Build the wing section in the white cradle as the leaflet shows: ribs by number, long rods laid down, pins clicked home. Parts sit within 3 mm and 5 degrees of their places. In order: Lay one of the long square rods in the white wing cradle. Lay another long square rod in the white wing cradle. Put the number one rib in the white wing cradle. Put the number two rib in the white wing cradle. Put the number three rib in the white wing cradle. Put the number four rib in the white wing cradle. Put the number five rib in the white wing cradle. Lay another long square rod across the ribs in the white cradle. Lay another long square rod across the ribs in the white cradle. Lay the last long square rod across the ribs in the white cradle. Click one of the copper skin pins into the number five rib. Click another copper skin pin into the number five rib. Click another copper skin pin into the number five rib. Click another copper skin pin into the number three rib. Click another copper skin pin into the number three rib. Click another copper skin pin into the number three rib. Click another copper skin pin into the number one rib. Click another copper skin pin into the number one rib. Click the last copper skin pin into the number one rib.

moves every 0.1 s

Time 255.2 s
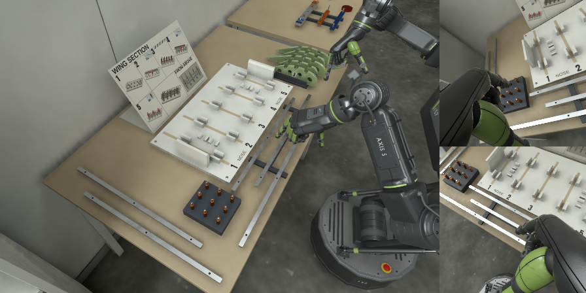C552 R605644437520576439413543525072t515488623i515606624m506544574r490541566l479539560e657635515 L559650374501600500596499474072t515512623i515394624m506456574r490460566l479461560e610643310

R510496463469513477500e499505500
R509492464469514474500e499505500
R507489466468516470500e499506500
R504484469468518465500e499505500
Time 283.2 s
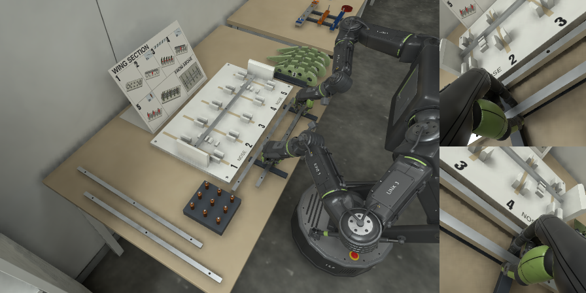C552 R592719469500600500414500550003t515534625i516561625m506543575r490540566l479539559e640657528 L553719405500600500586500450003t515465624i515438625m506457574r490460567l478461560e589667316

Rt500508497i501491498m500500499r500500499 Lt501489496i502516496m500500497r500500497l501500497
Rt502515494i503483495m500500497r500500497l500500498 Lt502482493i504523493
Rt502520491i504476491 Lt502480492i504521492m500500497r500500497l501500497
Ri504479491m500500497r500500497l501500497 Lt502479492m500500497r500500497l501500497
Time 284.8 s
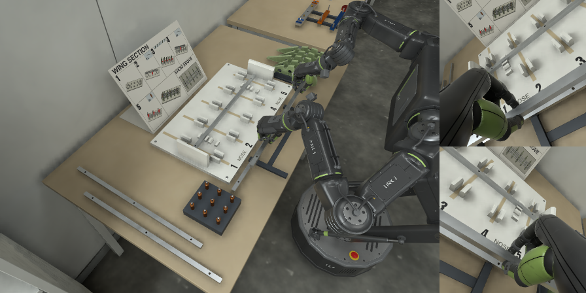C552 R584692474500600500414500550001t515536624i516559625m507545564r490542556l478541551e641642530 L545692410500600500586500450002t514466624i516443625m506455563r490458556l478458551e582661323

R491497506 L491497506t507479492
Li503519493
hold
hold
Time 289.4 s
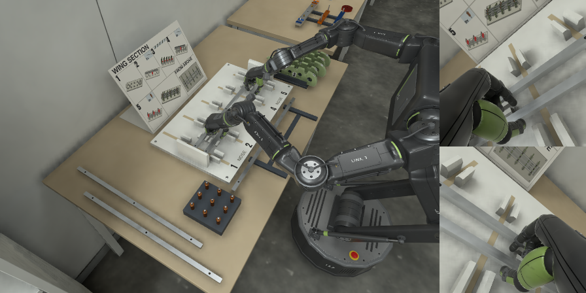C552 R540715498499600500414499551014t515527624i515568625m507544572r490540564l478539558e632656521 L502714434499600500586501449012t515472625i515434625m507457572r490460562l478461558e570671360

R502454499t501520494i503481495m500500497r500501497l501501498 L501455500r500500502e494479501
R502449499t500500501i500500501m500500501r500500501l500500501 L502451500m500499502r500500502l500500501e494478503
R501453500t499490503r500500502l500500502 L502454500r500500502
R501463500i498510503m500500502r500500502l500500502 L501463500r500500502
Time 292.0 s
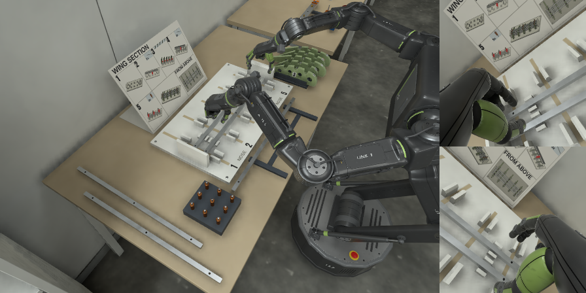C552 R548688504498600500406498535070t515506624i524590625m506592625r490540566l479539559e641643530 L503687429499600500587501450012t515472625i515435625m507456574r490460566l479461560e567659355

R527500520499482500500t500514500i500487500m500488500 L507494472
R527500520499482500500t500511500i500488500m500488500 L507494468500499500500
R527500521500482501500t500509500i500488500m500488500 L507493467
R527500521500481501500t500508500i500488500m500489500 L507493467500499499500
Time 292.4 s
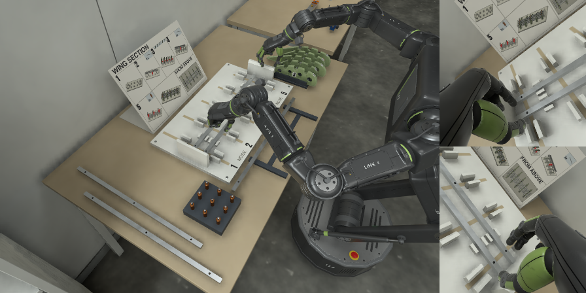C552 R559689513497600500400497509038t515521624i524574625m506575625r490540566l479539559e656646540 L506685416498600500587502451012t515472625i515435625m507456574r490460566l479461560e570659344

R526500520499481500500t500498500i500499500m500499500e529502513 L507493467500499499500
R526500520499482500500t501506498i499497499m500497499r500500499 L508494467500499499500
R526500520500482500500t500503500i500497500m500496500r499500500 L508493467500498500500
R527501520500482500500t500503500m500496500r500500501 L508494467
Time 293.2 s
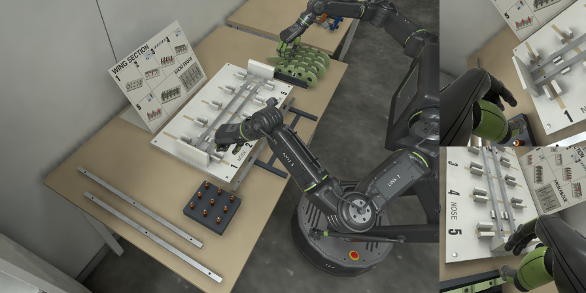C552 R581689531497600498410496456021t515529624i523564625m506566624r490540566l479539559e677650547 L512680387499600500589501454012t515472625i515435625m507456574r490460566l479461560e582656322

R526500520500482500500t500499501i500501501m500500501r500500501 L507493467500499500500
R526500520500482500500t500505499i500497500m500498500r500500499 L508494467
R526500520500481500500t500498501i501502501m500500501r500500501 L508494468500499500500
R527500520499481501500i500501500 L507493471500498500500
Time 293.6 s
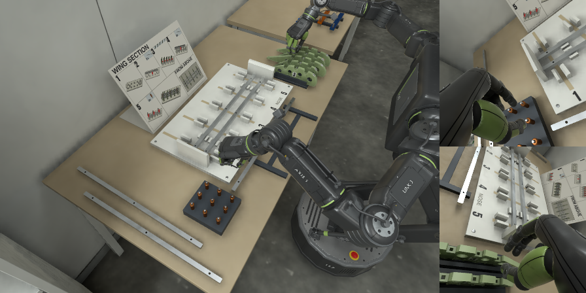C552 R591690540497600497425496433017t515532624i524563625m506564625r490540566l479539559e682651547 L515677373499600500590501456012t515472625i515435625m507456574r490460566l479461560e590653312

R527500519499482501500r500500501 L506494474
R526502520500483500500 L505495477
R523505518501484500500e500498500 L504496481
R518509514500487500500 L504496484499499499500
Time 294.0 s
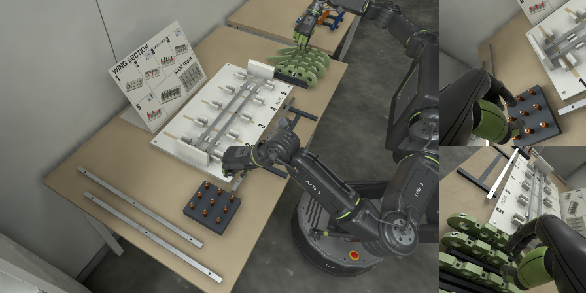C552 R602691548497600496445495417021t515529625i523565625m506565625r490540566l479539559e683652548 L517676364499600500590501457012t515472625i515435625m507456574r490460566l479461560e596651307

R510513508500493500500 L504497487
R504513502 L502497491
hold
hold
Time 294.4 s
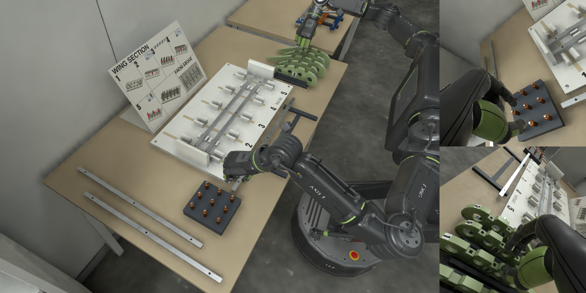C552 R604696550497600495450495414021t515529625i523565625m506565625r490540566l479539559e683653547 L517675360500600500590500457012t515472625i515435625m507456574r490460566l479461560e597650306

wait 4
R501499499
hold
hold
R501508501
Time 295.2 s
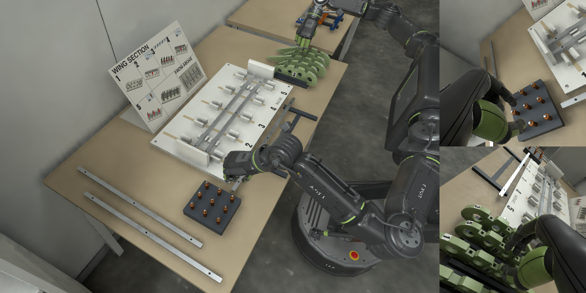C552 R604696550497600495450495414021t515529625i523565625m506565625r490540566l479539559e683653548 L517675360500600500590500457012t515472625i515435625m507456574r490460566l479461560e597650306

R501516502
R501521502
R501521502
R501518501
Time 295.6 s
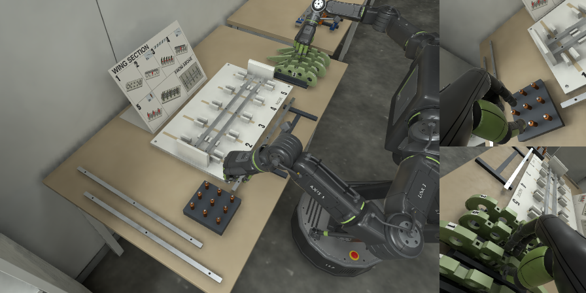C552 R604705551497600495450495414021t515529625i523565625m506565625r490540566l479539559e683656547 L517675360500600500590500457012t515472625i515435625m507456574r490460566l479461560e597650306

R501512500
R501508499
R501506499
R501503499
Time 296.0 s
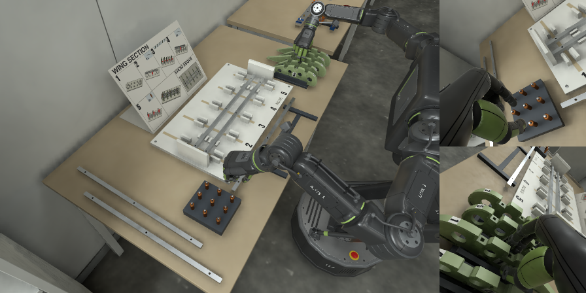C552 R604709551497600495450495414021t515529625i523565625m506565625r490540566l479539559e683658547 L517675360500600500590500457012t515472625i515435625m507456574r490460566l479461560e597650306

R501501500
hold
hold
Rt500506500i500495500m500495500
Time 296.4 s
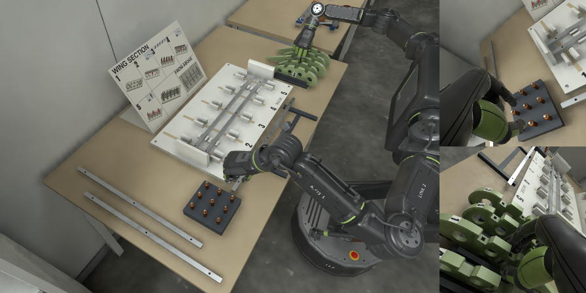C552 R605709551497600495450495414021t515529625i523565625m506565625r490540566l479539559e683658547 L517675360500600500590500457012t515472625i515435625m507456574r490460566l479461560e597650306

hold
Rt500506500i500494500m500495500
Rt500505500i500494500m500495500
Rt500505500i500494500m500495500
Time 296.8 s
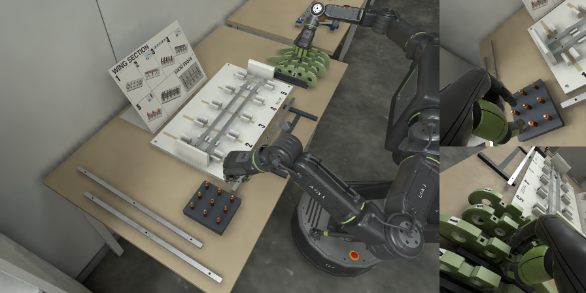C552 R604709551497600495450495414009t515534625i524559626m506559626r490540566l479539559e683658547 L517675360500600500590500457012t515472625i515435625m507456574r490460566l479461560e597650306

Rt500505498i500497499m500498499r500500499
R501499500t501514495i499495497m500495497r500500497l500500498
Rt502522491i498491496m500492495
Rt502522491i498490496m499491495r500500497l501501497
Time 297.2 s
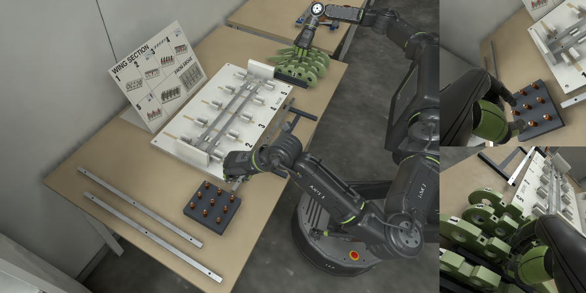C552 R604709551497600495450495414007t515537624i524559626m507559625r490540564l478539557e683658547 L517675360500600500590500457012t515472625i515435625m507456574r490460566l479461560e597650306

Ri498488496m499490495r500500497
R501497500m499489495r500500497l501501498
R501491500r500500497l500500498
R501483499r500500497l500500498
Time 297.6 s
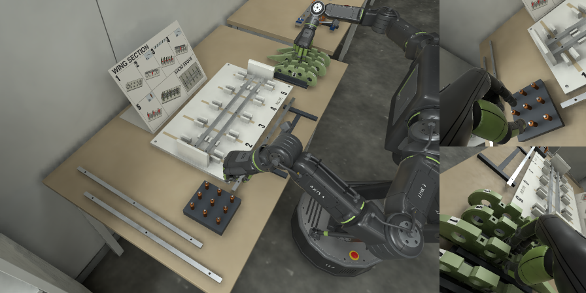C552 R604707551497600495450495414007t515537624i524558626m506558625r490540560l479540554e683657547 L517675360500600500590500457012t515472625i515435625m507456574r490460566l479461560e597650306

R501473499
R501463499r500501497l500501498e500487501
R500454498e496482502
R499452496e495483501
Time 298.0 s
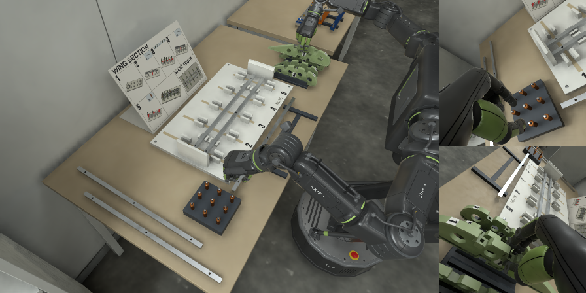C552 R604692550497600496450495414007t515537624i524558626m506558625r490541557l478541552e683652547 L517675360500600500590500457012t515472625i515435625m507456574r490460566l479461560e597650306

R493461487t503521492r500501499l500501498e493488500
R488474479e493493499 L501499499
R487487478e492497499
R490495483500501500500r499501499e496499499
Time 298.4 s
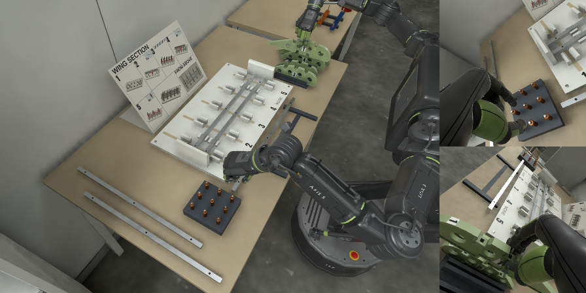C552 R599683543497600496450495414007t515536624i524558626m506558625r490542557l478542551e680649547 L517675360500600500590500457012t515472625i515435625m507456574r490460566l479461560e597650306

R495498490
hold
hold
hold
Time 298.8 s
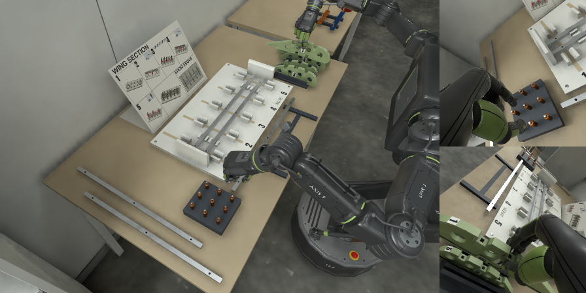C552 R599683541497600496449495414007t515536624i524558626m506558625r490542556l478542550e680649547 L517675360500600500590500457012t515472625i515435625m507456574r490460566l479461560e597650306

R495498490
R488498479500501500500
R480498467500502500500
R476498460500502500500
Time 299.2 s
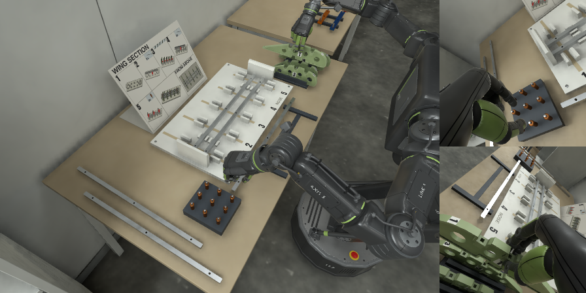C552 R594683533498600496448495415007t515536624i524558626m506558625r490542556l478542550e677649547 L517675360500600499590500457012t515472625i515435625m507456574r490460566l479461560e597650306

R473498455500502500500e480497496
R472498454501502500500 Le500498499
R472497454501502500500
R472497454500502501500
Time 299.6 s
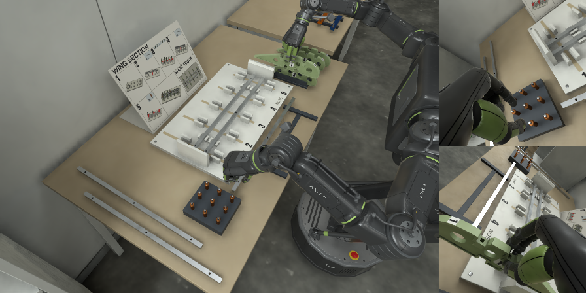C552 R580683511498600496445496417007t515536624i524558626m506558625r490542556l478542550e666648544 L517675360500600500590500457012t515472625i515435625m507456574r490460566l479461560e597649306

R472498453500503501500 L502499500
R472498454500503501500
R473498454500502500500
R473498454500502500500
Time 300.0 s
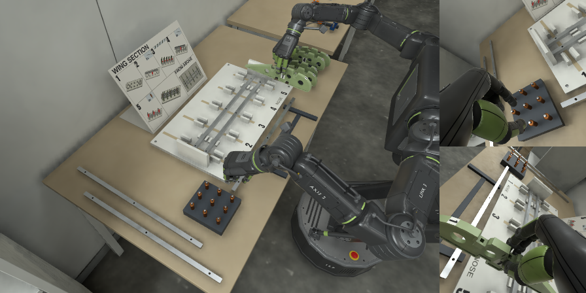C552 R568683490498600496442496418007t515536624i524558626m506558625r490542556l478542550e653648538 L517675360500600500590500457012t515472625i515435625m507456574r490460566l479461560e598649305

R472498455500503501500e465494479
R472498454500503501500e467492476
R473497455500502501500e466494473
R473498454500502501500e467495470
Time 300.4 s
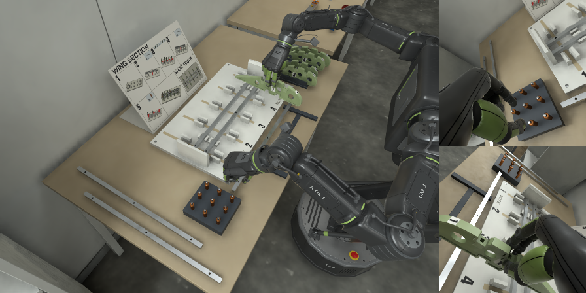C552 R557683473498600497440496420007t515536624i524558626m506558625r490542556l478542550e638645527 L517675360500600500590499457012t515472625i515435625m507456574r490460566l479461560e598650306

R472497455500502501500
R473499455501502500500
R473497455500503501500t503521492i497488495m500490496r500501500
R474497456500503501500
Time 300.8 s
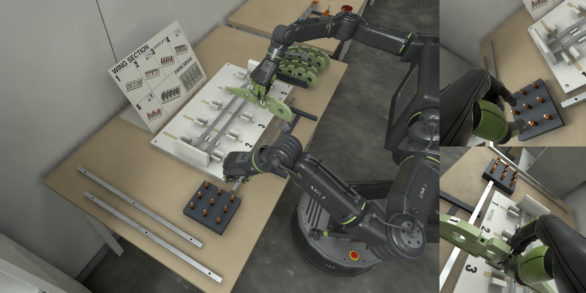C552 R543683450498600497437496423007t515536624i524558626m507558626r490543556l478542550e624644512 L517675359500600500590499457012t515472625i515435625m507456574r490460566l479461560e598649305

R477497461500502501500
R481497467e483495462
R486497476500501501500
R491498484
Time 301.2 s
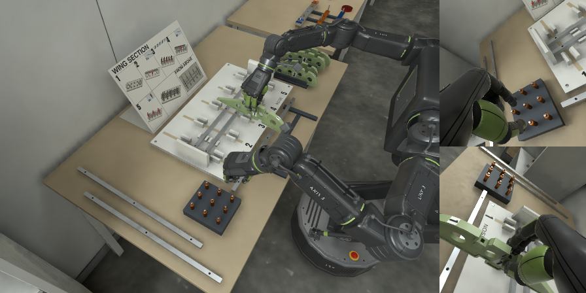C552 R535683437498600497435497424007t515536624i524558625m507558626r490543556l478542550e617642496 L517675359500600500590500457012t515472625i515435625m507456574r490460566l479461560e597650306

R496497492500501501500
R500498498
hold
hold
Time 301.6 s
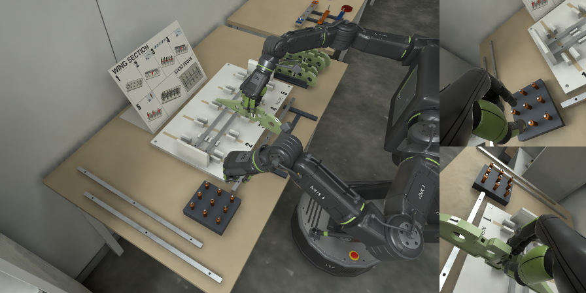C552 R534683436497600497435496424007t515536624i524558625m507558626r490543556l478542550e616642493 L517675360500600500590500457012t515472625i515435625m507456574r490460566l479461560e597650306

hold
hold
hold
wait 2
R502497501 B503501502
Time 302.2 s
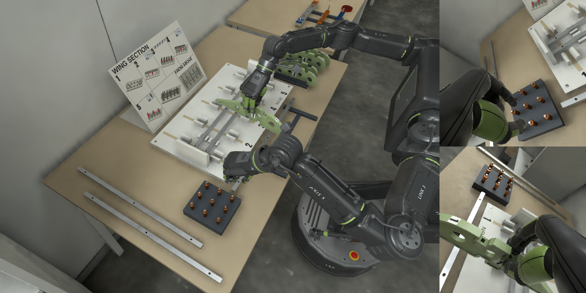C552 R534683436497600497435496424007t515536624i524558625m507558626r490543556l478542550e616642493 L517675360500600500590500457012t515472625i515435625m507456574r490460566l479461560e597650306

B511503506
R501498501 B523505512
B534508518
Rt504521492m498490495 L496501502500500500500 B543511523
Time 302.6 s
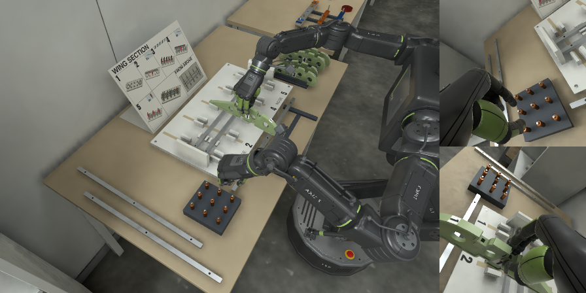C552 R529682433497600497437496423007t516536624i524558625m507558626r490543556l478542550e604642493 L513674357500600500592500460012t515472625i515435625m507456574r490460566l479461560e592650305

B549513527
B552514529
B552514529
B548513526
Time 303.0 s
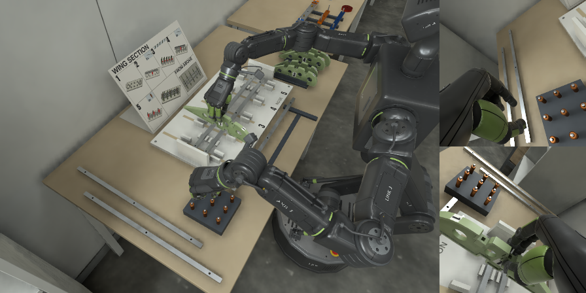C552 R501683424498600497444496417007t516536624i524558625m506558625r490543556l478542550e576642490 L493675346500600500595500468012t515472625i515435625m507456574r490460566l479461560e579650302

L505497501 B541511522
B533508518
B522505513
B511503506
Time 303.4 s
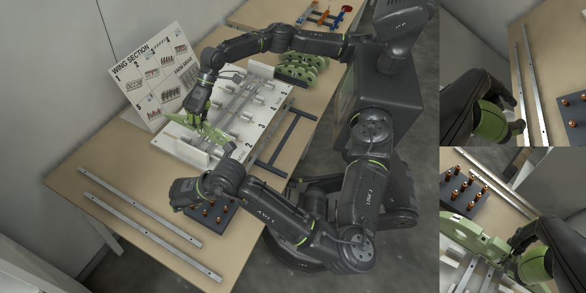C552 R486683417498600497449496414007t516536624i524558625m506558625r490543556l478542550e557642488 L483675339500600500596500474012t515472625i515435625m507456574r490460566l479461560e572649299

hold
hold
hold
hold
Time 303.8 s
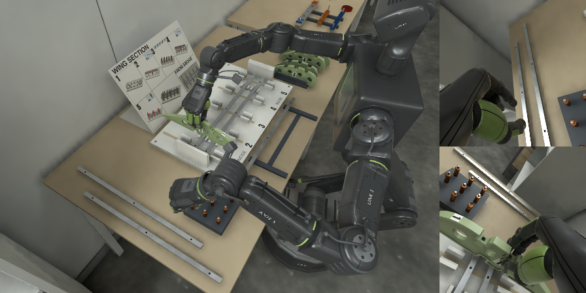C552 R487682416498600497449496414007t516536624i524558625m506558625r490543556l478542550e556642488 L483675338500600500597500474012t515472625i515435625m507456574r490460566l479461560e571650299

Rt502521492
hold
hold
hold
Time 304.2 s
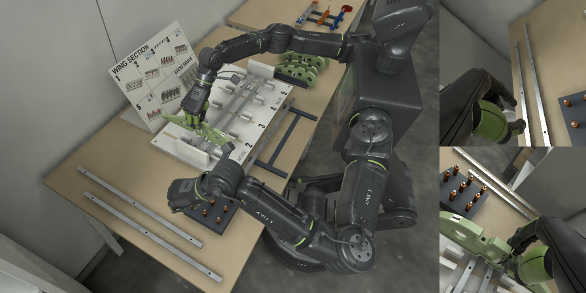C552 R486683416498600497449496414007t516536624i524558625m506558625r490543556l478542550e556642487 L482675338500600500596500474012t515472625i515435625m507456574r490460566l479461560e571650299

hold
R501509501500499501500
R500522502501498501500
R499534503501498502500
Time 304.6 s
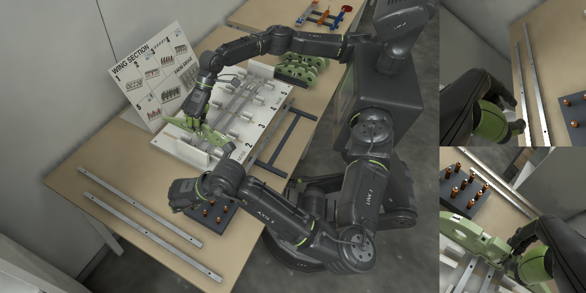C552 R486685416497600497450496414007t516536624i524558625m506558625r490543556l478542550e556645487 L483675338500600500597500474012t515472625i515435625m507456574r490460566l479461560e571650299

R499538503501497503500
R501535503
R501527502
R501518502
